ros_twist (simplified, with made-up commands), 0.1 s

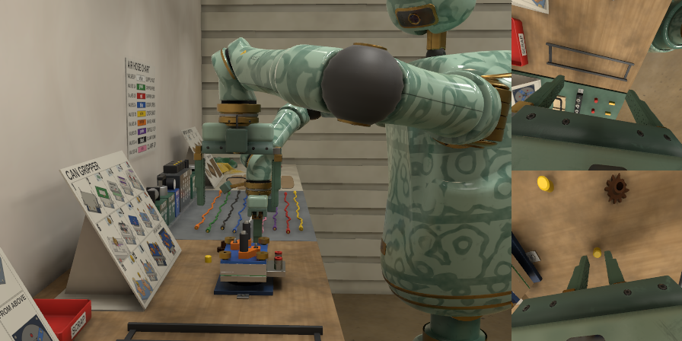R 427 -227 43, 1 0 -100, 4 -100 0, 28. L 423 254 233, 1 1 -100, -100 -3 -1, 108. Base. Camera 324 1140 384, 8 -99 -12, -100 -8 0

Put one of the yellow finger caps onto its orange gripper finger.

right_twist: {linear: {x: 0.002, y: 0.000, z: -0.067}, angular: {x: 0.00, y: 0.00, z: 0.00}}
right_gripper: {position: 0.028}
left_twist: {linear: {x: 0.000, y: 0.000, z: 0.000}, angular: {x: 0.00, y: 0.00, z: 0.00}}
left_gripper: {position: 0.108}
cmd_vel: {linear: {x: 0.000, y: 0.000}, angular: {z: 0.00}}
